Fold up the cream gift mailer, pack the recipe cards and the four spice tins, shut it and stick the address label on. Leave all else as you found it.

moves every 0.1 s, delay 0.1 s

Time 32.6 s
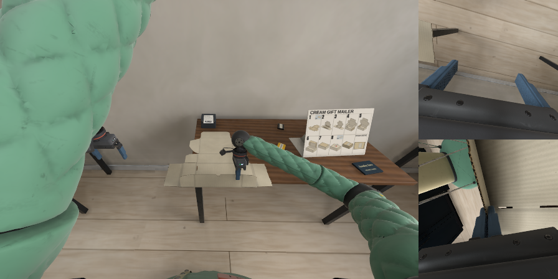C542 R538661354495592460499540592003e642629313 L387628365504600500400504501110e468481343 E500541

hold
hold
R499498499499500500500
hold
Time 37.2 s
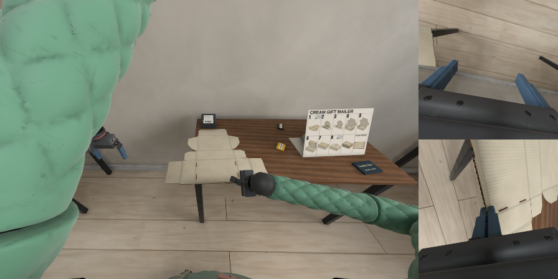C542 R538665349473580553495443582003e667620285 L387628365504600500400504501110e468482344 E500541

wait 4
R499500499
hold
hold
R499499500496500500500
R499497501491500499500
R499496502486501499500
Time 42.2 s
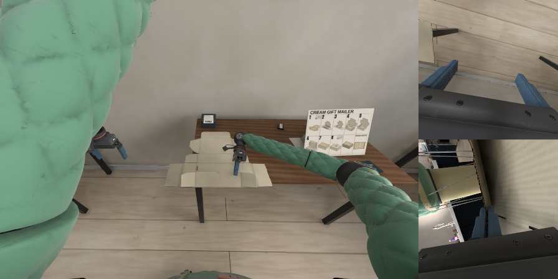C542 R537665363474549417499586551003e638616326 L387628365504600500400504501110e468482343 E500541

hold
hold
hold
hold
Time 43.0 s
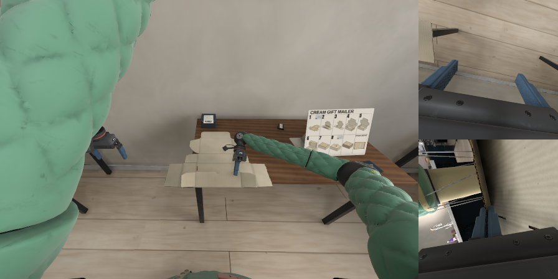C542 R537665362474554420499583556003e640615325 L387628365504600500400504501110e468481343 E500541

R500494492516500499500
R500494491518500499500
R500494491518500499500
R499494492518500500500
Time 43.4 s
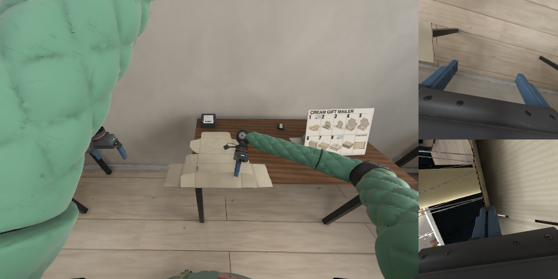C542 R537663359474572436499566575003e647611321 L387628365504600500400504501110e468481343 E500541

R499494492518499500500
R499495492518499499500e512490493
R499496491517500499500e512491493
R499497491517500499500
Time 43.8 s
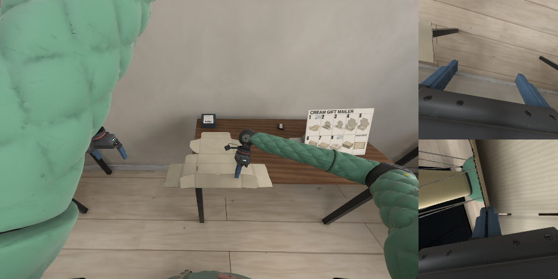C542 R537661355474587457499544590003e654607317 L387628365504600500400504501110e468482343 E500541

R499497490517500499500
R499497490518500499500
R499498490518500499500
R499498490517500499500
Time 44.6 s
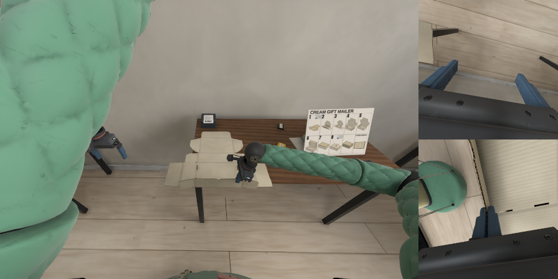C542 R537661347475597507500493600003e664604305 L387628365504600500400504501110e468482343 E500541

R499501495508500500500
R499500497
hold
hold
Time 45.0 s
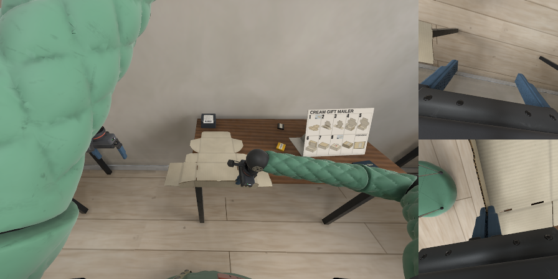C542 R537661346475596514500485599003e665604303 L387628365504600500400504501110e468482343 E500541

R499500499500500500540
R499500499500500500540
R499500499500500500540
R499500499500500500540
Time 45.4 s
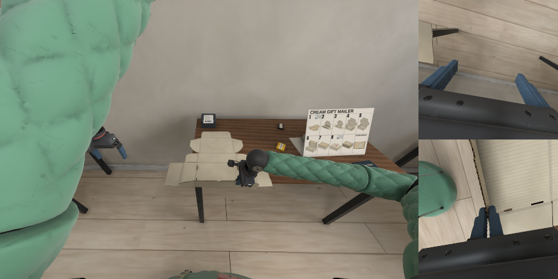C542 R537661346475596514500485599028e665605303 L387627365504600500400504501110e468482343 E500541

R499499499500500500522
hold
hold
hold
hold
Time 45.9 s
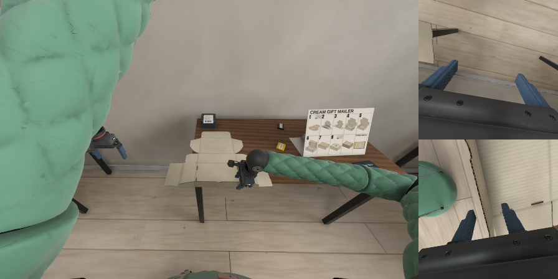C542 R537661346475596514500485599050e665605303 L387627365504600500400504501110e468482343 E500541

hold
R502487497500500499495
R505475496501499500491
R507473500504494501500
R509478506507489501490
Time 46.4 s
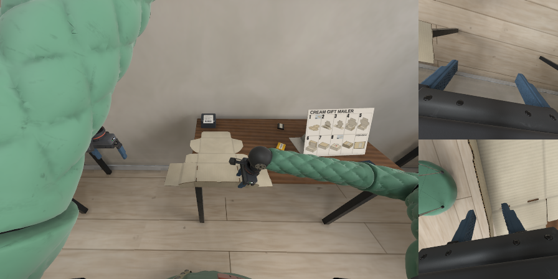C542 R539654346474595516496483598050e668600302 L387628365504600500400504501110e468481343 E500541

R509484510508486501500e512482491
R508492511509485502500
R507497512510484502500
R506500512509485502500
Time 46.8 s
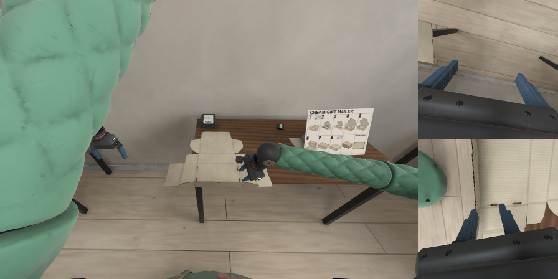C542 R544651351468592521475470592040e673595296 L387628365504600500400504501110e468482344 E500541

R505499513509485502500
R506499512510485502500
R506500512510485502500
R506500512510485501500
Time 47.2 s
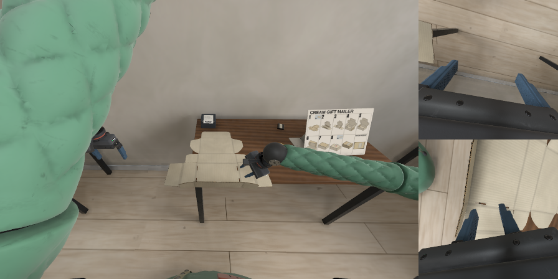C542 R547652358460588526457457579040e676592291 L387628365504600500400504501110e467482343 E500541

R506499512510485501500
R505499511509485502500
R506500512509485502500
R506500512509485502500
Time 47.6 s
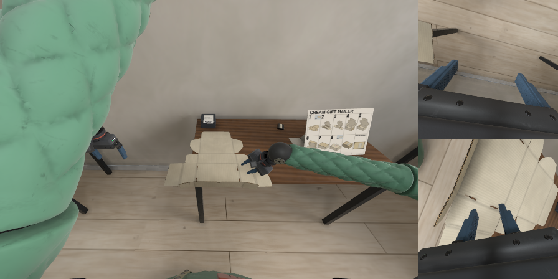C542 R550652364452583528442446561040e679589287 L387628365504600500400504501110e467482344 E500541

R506499512510485502500
R506499511510485502500
R506500511509485502500
R505500510509485502500
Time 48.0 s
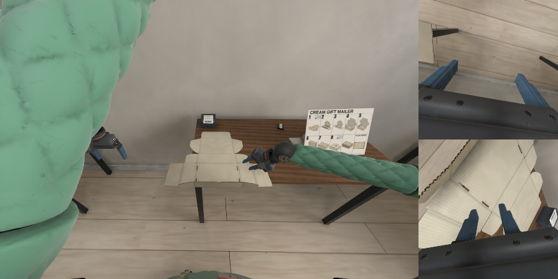C542 R553653371443578527432437538040e681586284 L387628365504600500400504501110e467482344 E500541

R505499510509485502500
R505499509509485502500
R506499510510485502500
R506499510510485502500
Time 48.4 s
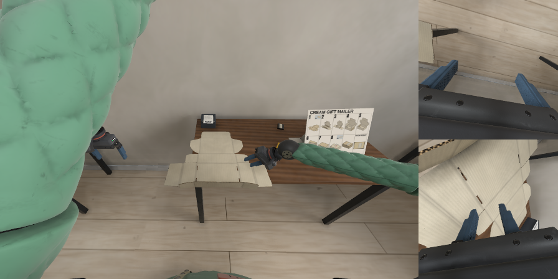C542 R555653377435572523428432513040e682585282 L387628365504600500400504501110e467482344 E500541

R506500510509485502500
R505500509509485501500e497503506
R504500510510485501500e497504507
R505499510510485502500
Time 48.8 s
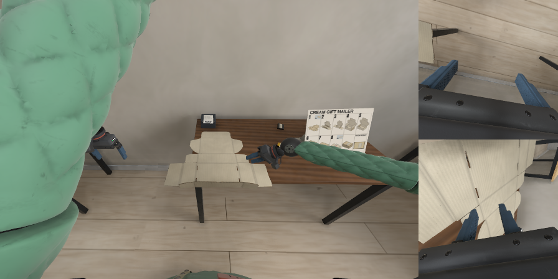C542 R557653382429568518430430487040e681585283 L386628365504600500400504501110e467482343 E500541

R506498510509485502500
R506498509509486502500
R501498506507489501500e493523502
R499499502503494500500e491535496
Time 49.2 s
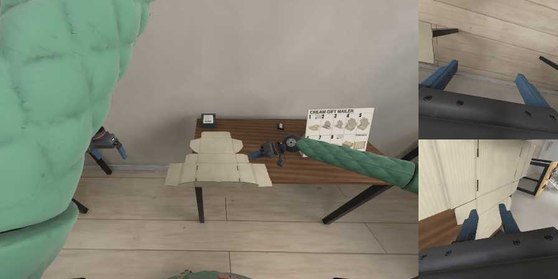C542 R559653387424564511437431465040e680590283 L386628365504600500400504501110e467482343 E500541

R501500500501498500500e492535493
Re495522496
R500499499
hold
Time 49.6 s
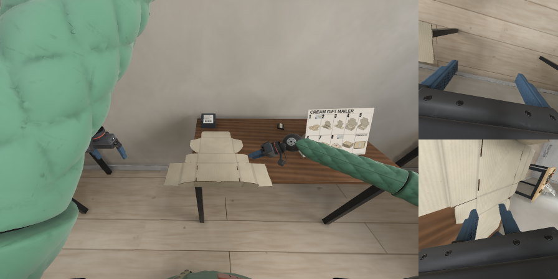C542 R560653387424564510437431463040e679598280 L386627365504600500400504501110e467481343 E500541

hold
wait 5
R499497499
hold
R499498499
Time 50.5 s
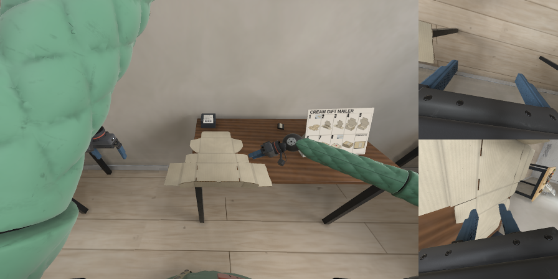C542 R560653387424564510437431463040e679598280 L386627365504600500400504501110e467481343 E500541

hold
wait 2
R499499501501500500500
R500499504502501499500
R502500508502503499500
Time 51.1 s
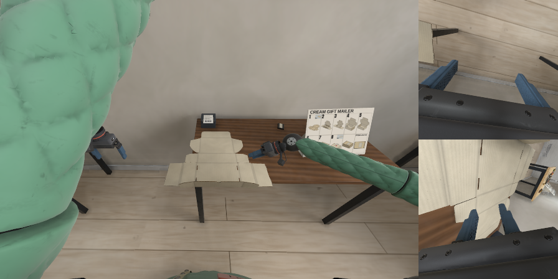C542 R560653388424564512437432463040e678599280 L386627365504600500400504501110e467481343 E500541

R503500512503505498500
R504500516505506498500
R506499520506507498500
R508498523507508498500
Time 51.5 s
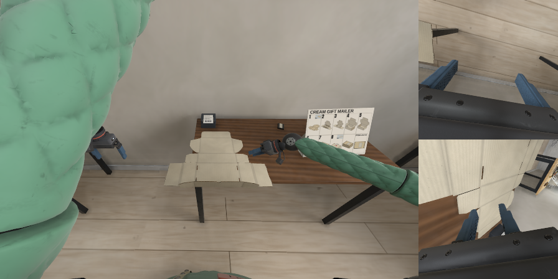C542 R563653395427565522432436464040e678599281 L386627365504600500400504501110e467482343 E500541

R509496527509510498500
R509495530510510499500
R510493531511510499500e495503507
R511490533512511500500e496502508
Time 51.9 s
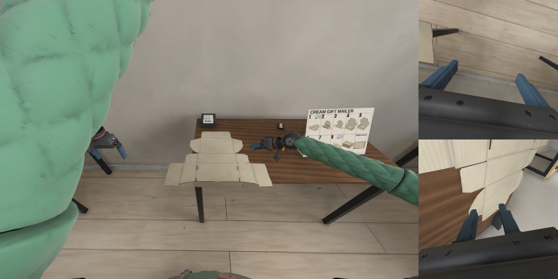C542 R567652408433562541426442466040e677600282 L386628365504600500400504501110e467482343 E500541

R511485534514511501500e496503508
R510483534515510501500e495505508
R509478533517508502500e494504509
R507475530517507503500e494505509
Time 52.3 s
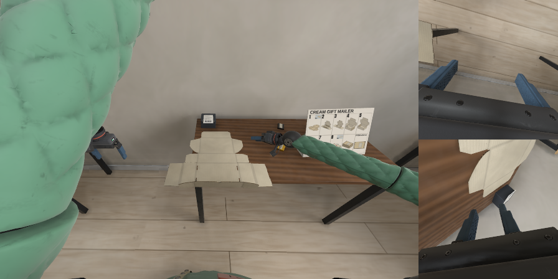C542 R573645422439549562422448464040e676600284 L386628365504600500400504501110e467482343 E500541

R506472528518506504500e494505509
R504469524519503505500e495504510
R501468520519500506500e495503510
R497469514518498505500e494502511
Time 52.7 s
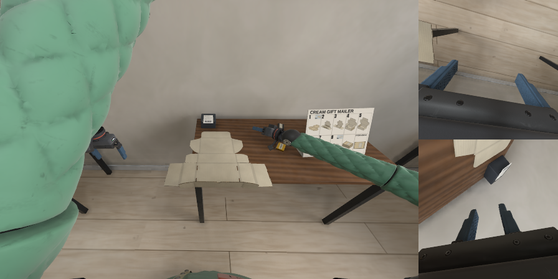C542 R575633433439527575424453455040e675601286 L387627365504600500400504501110e467481343 E500541

R493468509518495505500e494500512
R490471503518492505500e494500513
R486472497517489504500e494500513
R485477492514487502500e494500512
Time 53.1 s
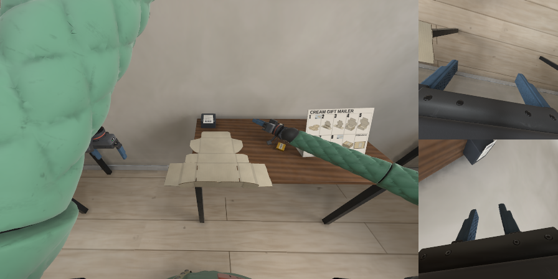C542 R572621435430504572433462436040e674601289 L386628365504600500400504501110e467482343 E500541

R484483488513485501500e494501512
R483489484511483500500e493501513
R483496480508482498500e493502512
R483502478506481495500e493502512
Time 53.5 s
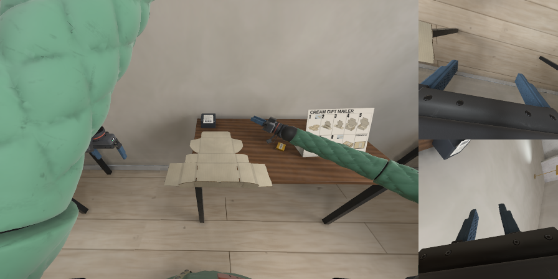C542 R564616430415494552451474417040e673601292 L387628365504600500400504501110e467481343 E500541

R485508477504480493500e493503512
R488513476502480492500e493503512
R491518475500481490500e493502511
R495521476498482488500e493502511
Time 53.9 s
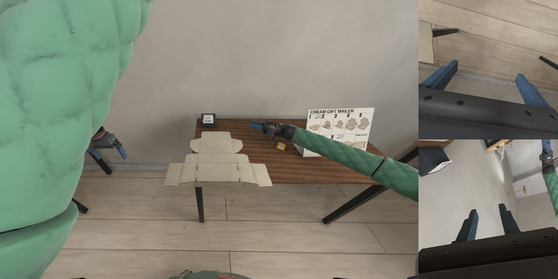C542 R559622421403503526474482405040e671601294 L387627365504600500400504501110e467481343 E500541

R498524477497483487500e493502511
R502527479496485486500e492503511
R505526481495487485500e492503510
R507527482494487484500e493503511
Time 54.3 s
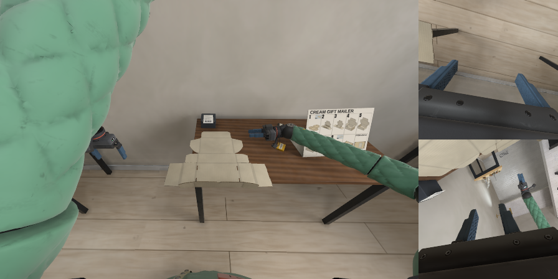C542 R558634412403524503492479402040e670601296 L387628365504600500400504501110e467482343 E500541

R509526484494489485500e493504511
R511524487495491485500e493503510
R513521488495493486500e493502509
R513519490495494487500e493503509
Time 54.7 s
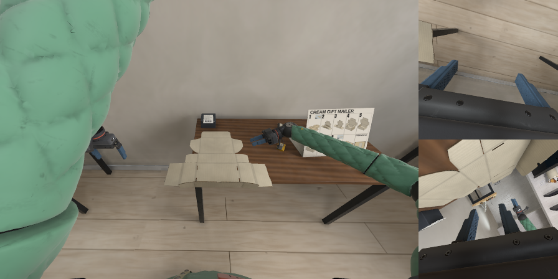C542 R562645407411543487500472404040e669601298 L387628365504600500400504501110e467482343 E500541

R513517492495495488500e493503509
R511514493496496489500e494503509
R510511494497497490500e494503508
R508508496497498492500e494504508
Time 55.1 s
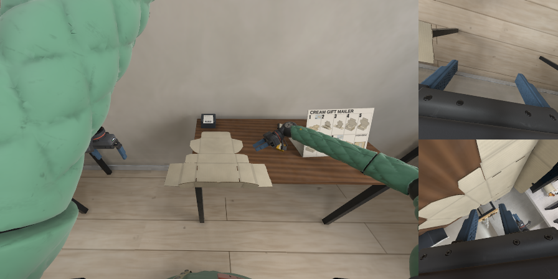C542 R567652404420556479501466406040e668600299 L387628365504600500400504501110e467482343 E500541

R506505497498498495500
R503502497499499497500
hold
R499499499
